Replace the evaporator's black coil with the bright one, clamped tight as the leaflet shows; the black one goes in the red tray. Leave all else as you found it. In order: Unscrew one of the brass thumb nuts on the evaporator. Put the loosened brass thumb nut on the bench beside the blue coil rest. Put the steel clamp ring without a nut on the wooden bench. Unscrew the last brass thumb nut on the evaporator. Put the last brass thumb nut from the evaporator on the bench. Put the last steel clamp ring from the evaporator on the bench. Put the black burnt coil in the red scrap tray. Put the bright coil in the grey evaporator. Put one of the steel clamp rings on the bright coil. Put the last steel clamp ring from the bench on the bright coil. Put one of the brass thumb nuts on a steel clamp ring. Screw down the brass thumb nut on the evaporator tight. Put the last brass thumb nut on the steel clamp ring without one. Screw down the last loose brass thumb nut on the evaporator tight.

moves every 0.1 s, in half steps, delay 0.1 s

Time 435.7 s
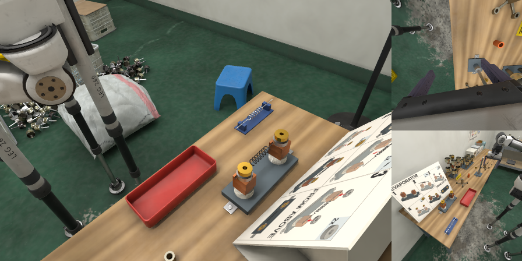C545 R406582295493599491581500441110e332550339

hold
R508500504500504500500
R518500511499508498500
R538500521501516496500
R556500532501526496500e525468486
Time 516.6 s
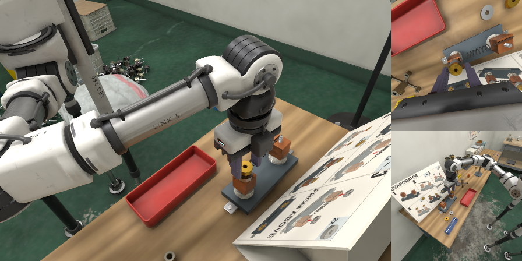C545 R513609330500600500589500545039e429563300

R500500500501612502500
R500500500501612502500e497474505
R500500500500612500500
R500500500500612500500e494470506
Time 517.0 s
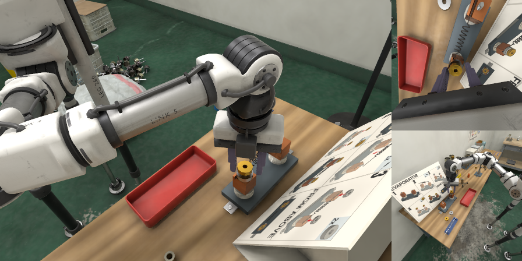C545 R513609330500600500591500458039e428557301

R500500500502612499500
R500498500502612499500e496472508
R500500500503612501500
R500500500501612502500
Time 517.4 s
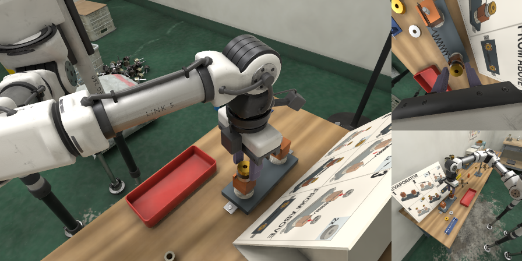C545 R513609330500600500542500409039e427553302

R500500500501612502500e503498501
R500500500500612500500
R500500500502612499500e497502499
R500500500502612499500e499504498
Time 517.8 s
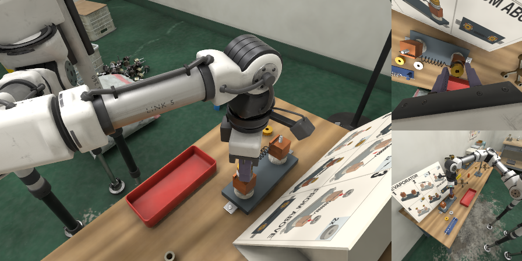C545 R513609330500600500464500407039e427551303

R500500500501612502500
R500500500501612502500e503498501
R500500500500612500500e500502500
R500500500500612500500
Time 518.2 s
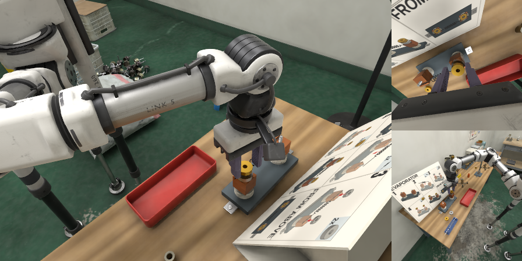C545 R513609330500600500408500461039e427551303

R500500500500612500500e499506498
R500500500502612499500
R500500500502612499500
R500500500501606502479
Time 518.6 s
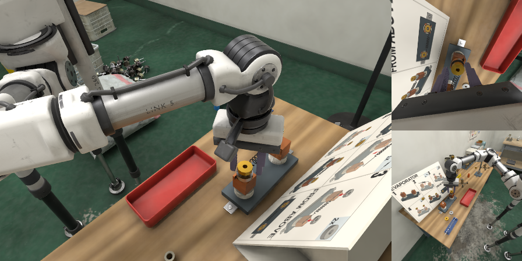C545 R513609330500600500412500548039e426551303

R501500502500568500500
hold
hold
hold
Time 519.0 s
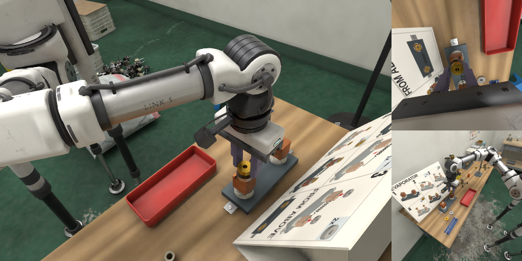C545 R512609330500600500431500572027e426549304

hold
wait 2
R501500497500456500500e501508497
R501500497500412500500
R503500495497392499500e504526492
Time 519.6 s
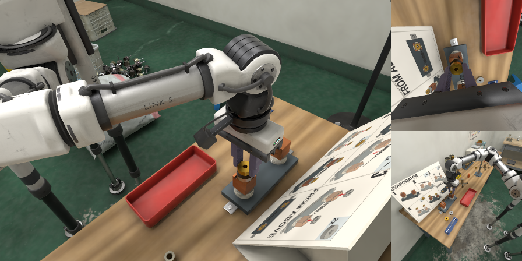C545 R512609330500600500424500565027e426549304

R503500495497390499500
R503500495499390498500e504526492
R505500494499388498500
R505500494497388497500e505524494
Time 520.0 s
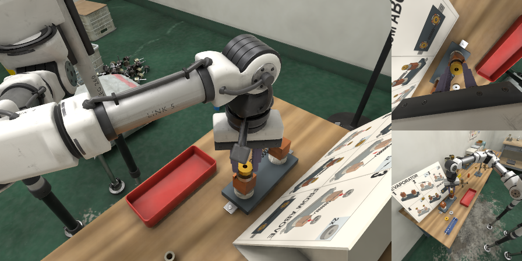C545 R512609331499600501400499494027e427555302

R506500494499390496500
R506500494499390496500e505522496
R509500495499388496500e503520497
R509500495499388496500e503518497
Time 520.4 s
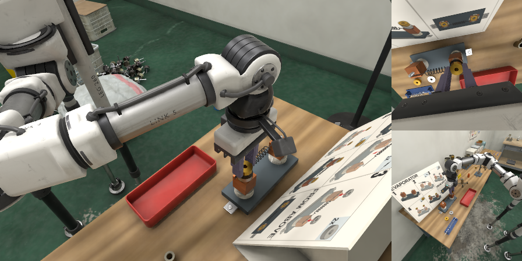C545 R512609331499600501434499425027e428560301

R510500497499390496500e503520497
R510500497501390496500e503522497
R510500497501388496500e503522497
R510500499501388496500e503522497
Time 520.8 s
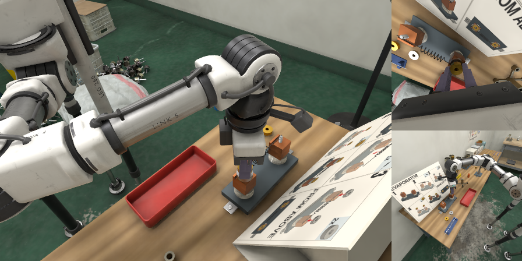C545 R511609330498600500505500400027e429564300

R510500499501388496500e506522498
R509500501501388496500e504518499
R509498501501388496500e498492501
R509498501501388496500e496484501
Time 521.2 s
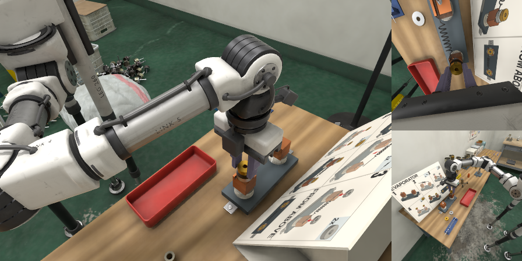C545 R512609330498600499574501433027e430568300

R507496502501388496500e496496499
R505494503501390497500
R505494503501396497500e506512500
R503496503501432497500e500500500
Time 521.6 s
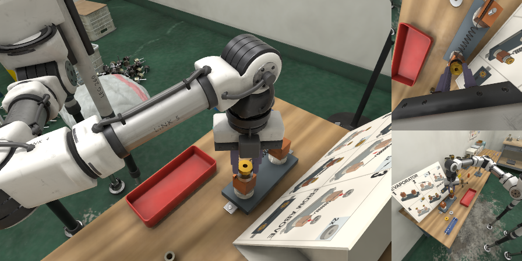C545 R512608330499600499600501505027e429567300

R500496500500472500500e496486501
R500498500500494500500
hold
hold
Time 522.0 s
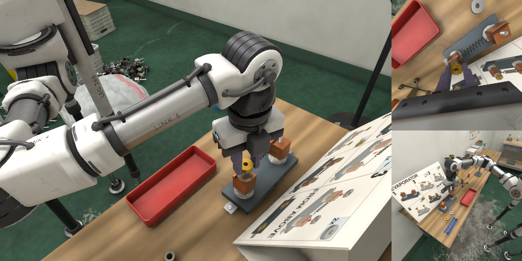C545 R513608330500600500594500535027e429566300

R500498500
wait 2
R500498500500540500500
R500496500500580500500e499482503
R500496500501598502500
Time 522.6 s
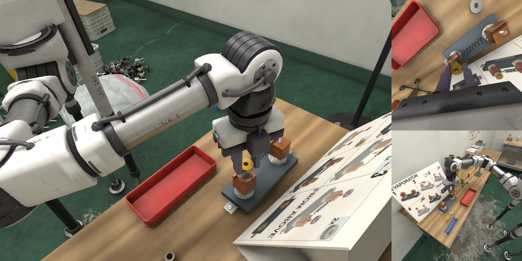C545 R513607330500600500599500517027e429564300

R500494500501598502500e495474504
R500494500500600500500
R500494500500600500500e493474504
R500496500502600499500
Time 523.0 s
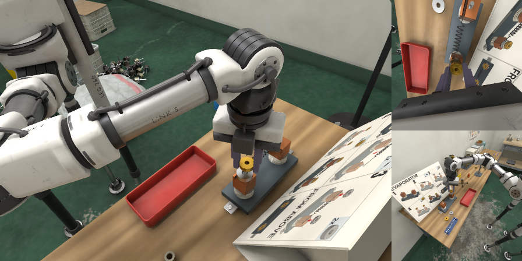C545 R513607330500600500590500457027e429561301

R500494500502594499500e495478504
R497492499502566499500
R494490495501536502500
R485492492501524502500
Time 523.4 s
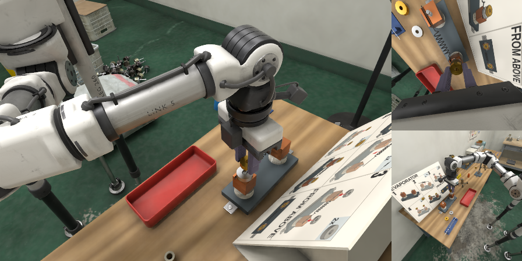C545 R513605330500600500548500412027e427556302

R474496485500528500500
R466498479500532500500e460488494
R463500476500536500500e456486495
R461502477500538500500e455488496
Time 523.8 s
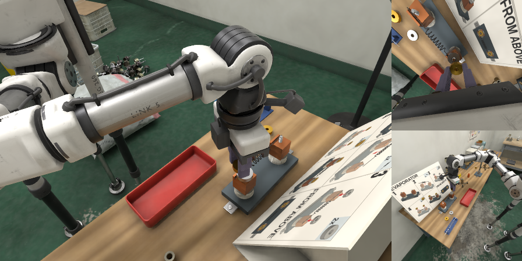C545 R508604327500600500529500404027e422555301

R459502477500538500500
R461502477501536502500
R463502476501536502500
R466506477500538500500
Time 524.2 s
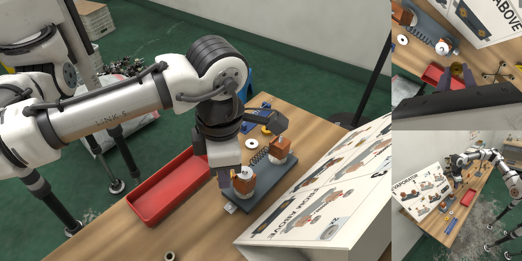C545 R500605322500600500502500400027e413553300

R469510481500538500500e460492500
R474516485500538500500e469494501
R477522488501538502500e475496502
R484528488500538500500e481502500
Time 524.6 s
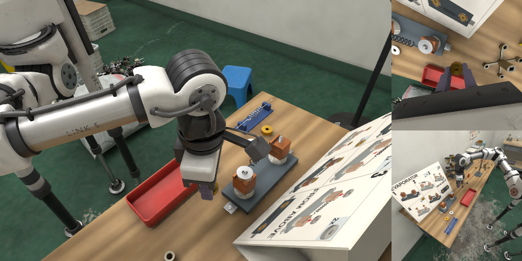C545 R493608318500600500472500404027e404552300

R489532491500536500500e485504499
R492538496500536500500e493506498
R496542499500538500500e495508497
R497542499500536500500e497508497
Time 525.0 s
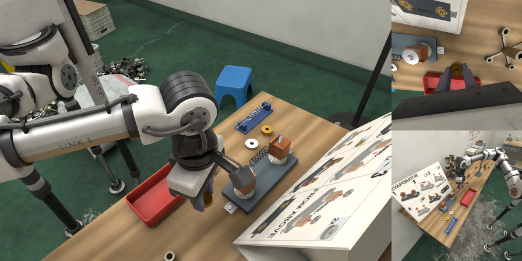C545 R490615317500600500447500415027e402553299

R500542500500534500500e503510497
R503534501500528500500e503508497
R500530500500522500500e501510497
R500534500e501514496
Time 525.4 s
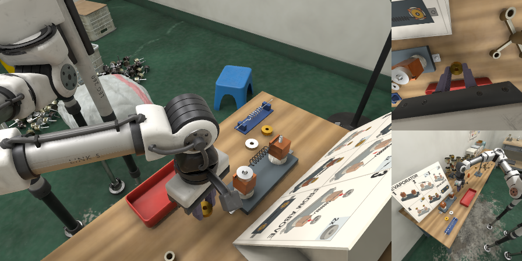C545 R490622317499600500431499428027e403555299

R500542500e503518495
R500538500e503518495
R500530500e503514497
R500516500
